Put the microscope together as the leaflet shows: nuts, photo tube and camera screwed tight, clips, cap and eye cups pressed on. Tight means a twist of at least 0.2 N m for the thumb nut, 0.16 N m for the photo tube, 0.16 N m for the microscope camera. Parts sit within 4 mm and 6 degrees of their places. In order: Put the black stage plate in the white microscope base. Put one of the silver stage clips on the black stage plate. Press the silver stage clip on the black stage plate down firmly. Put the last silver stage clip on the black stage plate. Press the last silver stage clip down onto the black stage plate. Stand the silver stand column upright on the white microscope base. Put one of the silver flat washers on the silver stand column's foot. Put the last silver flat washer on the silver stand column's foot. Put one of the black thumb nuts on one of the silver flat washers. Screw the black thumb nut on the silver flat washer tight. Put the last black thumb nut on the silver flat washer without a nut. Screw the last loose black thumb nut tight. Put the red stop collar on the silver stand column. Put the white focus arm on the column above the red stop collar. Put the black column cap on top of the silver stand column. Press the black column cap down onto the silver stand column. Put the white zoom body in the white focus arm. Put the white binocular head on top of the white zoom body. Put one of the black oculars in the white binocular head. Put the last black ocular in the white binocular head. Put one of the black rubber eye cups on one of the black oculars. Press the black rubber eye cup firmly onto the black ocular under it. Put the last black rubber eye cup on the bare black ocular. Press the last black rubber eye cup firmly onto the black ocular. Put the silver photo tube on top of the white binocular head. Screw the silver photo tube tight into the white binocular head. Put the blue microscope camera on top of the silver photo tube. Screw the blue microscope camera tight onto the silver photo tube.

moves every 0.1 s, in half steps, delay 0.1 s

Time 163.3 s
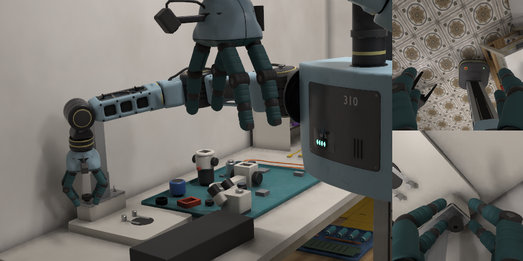C512 R426621635497599513403500478027t518479631i519522631m481522631r481478631e502556647 L509535443500600500454500589112t519566631i519434631m481434631r481566631e578514442

R500498500500524500500t500505500i500495500m500496500r500498500
R491498500500558500500i500495500m500501500
R485498501500594500500t500502499i500497499m500495498r500505498
R481498503501620502500t500507497i500488495m500485495r500517495e458502456
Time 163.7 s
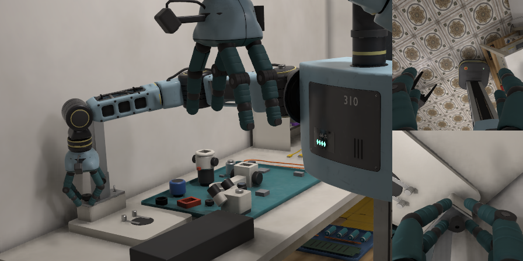C512 R425621635500599513400500498015t518485631i519516631m481519631r481478631e501556646 L509535443500600500454500589112t519566631i519434631m481434631r481566631e578514442

R482498505501630502500t500514494i500479490m500475489r500528489
R482496509501634502500t500517492i500475487m500470485r500531485
R486498512501626502500t500511495i500484491m500472486r500530486
R491498509501592502500t500506497i500490495m500475488r500526488
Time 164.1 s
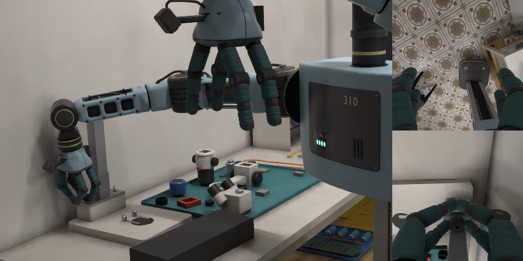C512 R422621637509599510425500566000t518493627i519504626m481516631r481482631e495557639 L509535443500600500454500589112t519566631i519434631m481434631r481566631e578514442

Rt500504498i500493496m500478490r500523490
Rt500503499i500495498m500480492r500521492
Rt500503499i500496498m500481492r500519492
Rt500502499i500497499m500482493r500518493
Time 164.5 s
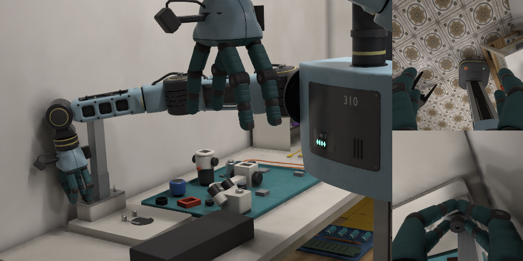C512 R422621638511599507449500586000t518493628i519505626m481517631r481482631e492558635 L509535443500600500454500589112t519566631i519434631m481434631r481566631e578514442

Rt500502499m500483493
R501498497500496500500t500500499i500499499m500485494r500515494
R500498496500488500500t500494501i500507502m500493497r500507497
R502498495500462500500t500487503i500516504m500503500r500497500
R508498489500422500500t500485503i500518504m500507500r500494500
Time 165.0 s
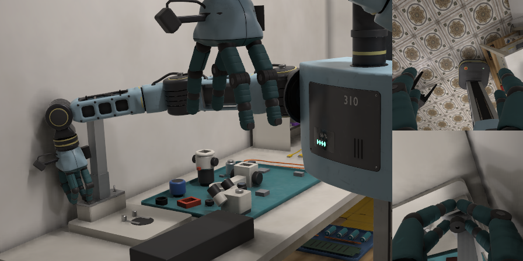C512 R422621638511599508446500584003t518489628i519508627m481518631r481482631e492558635 L510535443500600500454500589112t519566631i519434631m481434631r481566631e578514442

R515498486500388500500m500507500r500494500
R522498487500368500500r500495500
R527496491500362500500m500502500r500498500
R529496495500362500500
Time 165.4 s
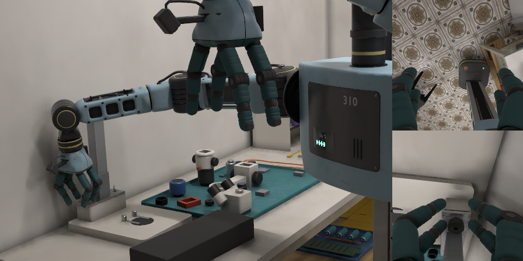C512 R423621635504599513407499537031t518476631i519523631m481524631r481475631e495557640 L509535443500600500454500589112t519566631i519434631m481434631r481566631e578514442

R524496499502386499500r500501500
R515498499501428497500
hold
hold
